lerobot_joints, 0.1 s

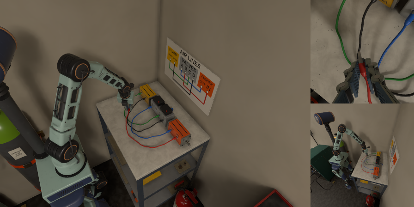R joints -30 25 -4 117 22 25 -44, 456 251 962, 16 22 -96, 78 -62 -1, 14. Torso joints 401. Base. Camera 132 -599 1947, 37 59 -72, 86 -51 2
{"j1.pos": -30.1, "j2.pos": 25.2, "j3.pos": -4.3, "j4.pos": 117.1, "j5.pos": 21.5, "j6.pos": 25.1, "j7.pos": -43.6, "grip.pos": 10, "t1.pos": 401.3, "forward.pos": 0.0, "left.pos": 0.0, "turn_left.pos": 0.0}

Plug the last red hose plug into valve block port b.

{"j1.pos": -35.5, "j2.pos": 26.4, "j3.pos": -11.4, "j4.pos": 115.3, "j5.pos": 20.5, "j6.pos": 24.8, "j7.pos": -30.4, "grip.pos": 0, "t1.pos": 401.3, "forward.pos": 0.0, "left.pos": 0.0, "turn_left.pos": 0.0}
